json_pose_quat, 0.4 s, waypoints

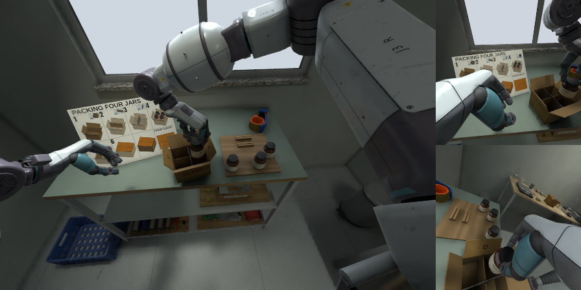R 623 -49 1058, 0 0 -100, -56 -83 0, 24, tips 21 27 153, 22 87 154, 9 56 79. L 562 241 1066, 6 -51 -86, -100 -3 -6, 21, tips 22 -37 153, 29 -79 155, 6 -78 154. Base. Head -14 46. Camera 165 -20 1495, 67 -17 -72, -25 -97 0
{"right": {"position": [0.623, -0.049, 1.058], "rotation": [0.002, -0.956, 0.292, 0.001], "gripper": 0.024, "thumb": [0.021, 0.027, 0.153], "index": [0.022, 0.087, 0.154], "middle": [0.009, 0.056, 0.079]}, "left": {"position": [0.562, 0.241, 1.066], "rotation": [0.165, 0.685, -0.678, 0.210], "gripper": 0.021, "thumb": [0.022, -0.037, 0.153], "index": [0.029, -0.079, 0.155], "middle": [0.006, -0.078, 0.154]}, "base": [0.000, 0.000, 0.000], "head": [-0.251, 0.800]}

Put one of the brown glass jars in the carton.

{"right": {"position": [0.619, -0.053, 0.995], "rotation": [-0.003, -0.956, 0.292, 0.000], "gripper": 0.008, "thumb": [0.024, 0.041, 0.151], "index": [0.024, 0.073, 0.151], "middle": [0.009, 0.055, 0.080]}, "left": {"position": [0.561, 0.241, 1.066], "gripper": 0.020}, "head": [-0.251, 0.798]}
